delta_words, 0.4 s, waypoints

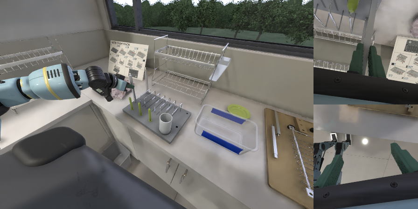R 456 246 -23, 0 100 0, 97 0 -26, 90. L -152 343 524, 48 61 63, -79 0 61, 11. Base. Head 26 43. Camera 1354, 0 68 73, 100 0 0

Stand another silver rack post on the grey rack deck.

R right 0 L down 4 near 1 tipaway 0 close 11 B500500500
